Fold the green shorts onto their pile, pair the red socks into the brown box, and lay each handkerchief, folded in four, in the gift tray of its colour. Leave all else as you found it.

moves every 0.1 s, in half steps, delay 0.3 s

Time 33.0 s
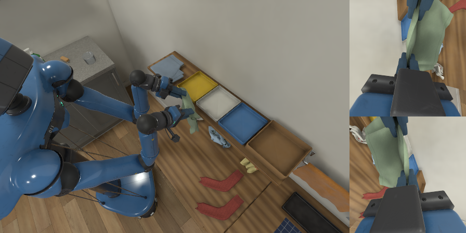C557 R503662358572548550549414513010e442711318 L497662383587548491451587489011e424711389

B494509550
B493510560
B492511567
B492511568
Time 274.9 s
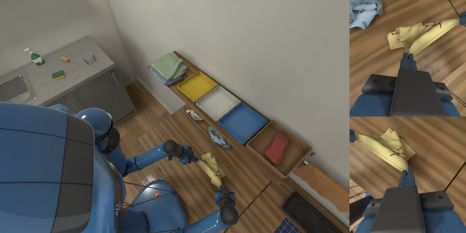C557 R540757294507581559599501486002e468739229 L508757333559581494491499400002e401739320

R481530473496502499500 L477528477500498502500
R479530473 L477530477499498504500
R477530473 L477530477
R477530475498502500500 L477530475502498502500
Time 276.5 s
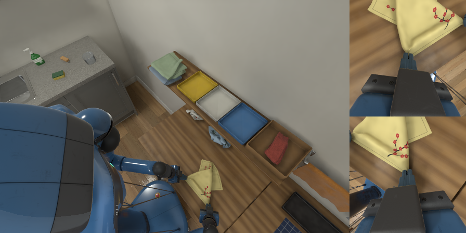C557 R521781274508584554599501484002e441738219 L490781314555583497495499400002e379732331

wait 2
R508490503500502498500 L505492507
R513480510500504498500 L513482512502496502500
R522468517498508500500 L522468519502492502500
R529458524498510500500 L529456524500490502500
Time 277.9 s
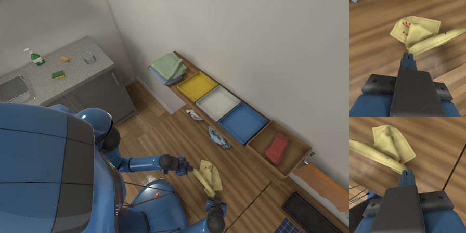C557 R533763284517584552595499469002e454740222 L502763324554584505510500400002e394737324

R539440527504516499500 L534442531503484496500
R535440525504514499500 L534442531503484496500
R535440525504514497500 L534440531503484496500
R537440525504516497500 L532440530503484494500
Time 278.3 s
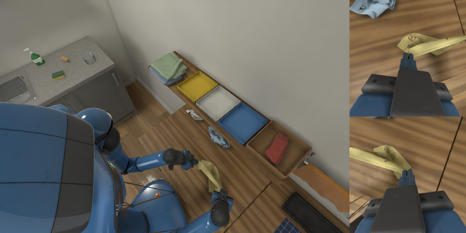C557 R541750290525582552591499458002e465740227 L509750330556582512521500402002e406739323

R535438525504516497500 L532440530503484494500
R535440525504516497500 L532442530503484494500
R533444523504514497500 L529444528503486494500
R532450520505512495500 L525448523503488494500
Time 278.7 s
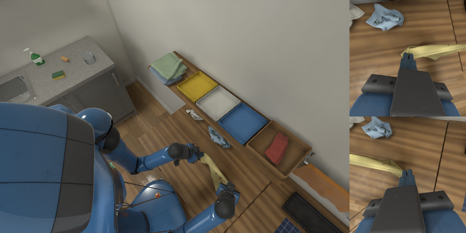C557 R549737296532580552585499448002e475738234 L517737337557580520533500405002e421740323

R524460515504510497500 L520460519505490495500
R515472510502506498500 L513474512503492496500
R506486503500504498500 L505486505
R502496500
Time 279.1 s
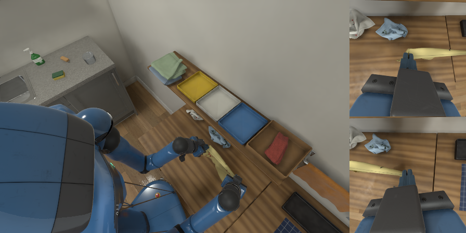C557 R556725302539577551580499440002e485735241 L523725343558577527542500409002e435738324

hold
hold
hold
hold
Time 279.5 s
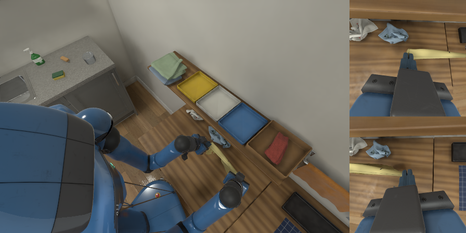C557 R558721303542576551578500437002e487734243 L525721344558576529545500411002e439737324

hold
hold
hold
hold
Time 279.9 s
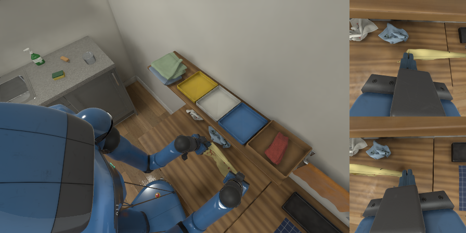C557 R558721303542576551578500437002e487734243 L525721344558576529545500411002e439737324

hold
hold
hold
hold
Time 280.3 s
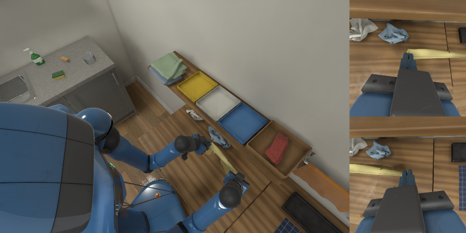C557 R558721303542576551578500437002e487734243 L525721344558576529545500411002e439737324

hold
hold
hold
hold
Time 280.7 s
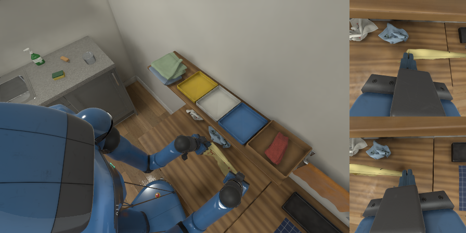C557 R558721303542576551578500437002e487734243 L525721344558576529545500411002e439737324

hold
hold
hold
hold
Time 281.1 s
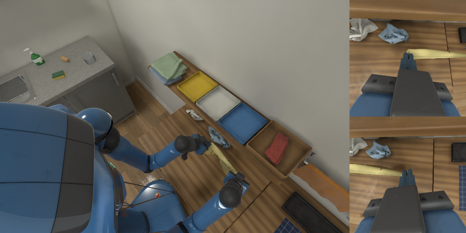C557 R558721303542576551578500437002e487734243 L525721344558576529545500411002e439737324

hold
hold
hold
hold
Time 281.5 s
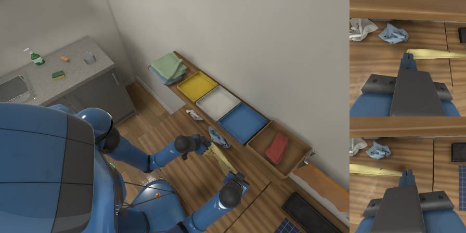C557 R558721303542576551578500437002e487734243 L525721344558576529545500411002e439737324

hold
hold
hold
hold
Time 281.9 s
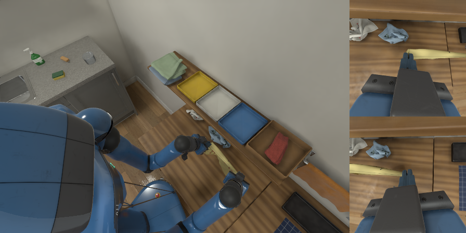C557 R558721303542576551578500437002e487734243 L525721344558576529545500411002e439737324

hold
hold
hold
hold
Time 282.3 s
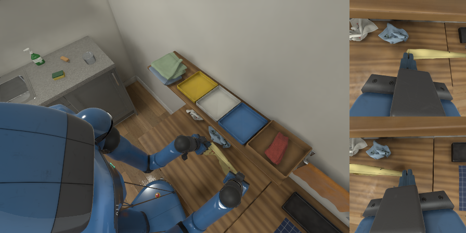C557 R558721303542576551578500437002e487734243 L525721344558576529545500411002e439737324

hold
hold
hold
hold
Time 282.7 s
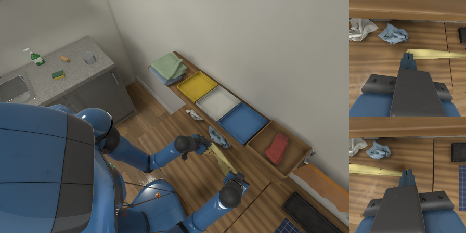C557 R558721303542576551578500437002e487734243 L525721344558576529545500411002e439737324

hold
hold
hold
hold
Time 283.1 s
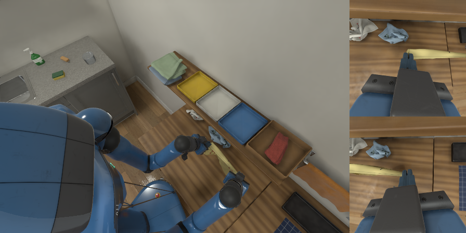C557 R558721303542576551578500437002e487734243 L525721344558576529545500411002e439737324

hold
hold
L498500502
R506502503 L503502506
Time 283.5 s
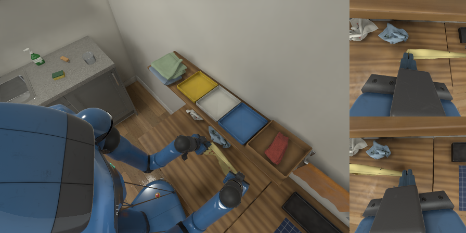C557 R558721303542576551578500437002e487734243 L525721344558576529545500411002e439737324

R511502511 L508502513
R516506520 L513508522
R521514527 L518514529
R524522531500500500500 L522522531502498500500
R522528529 L521530527
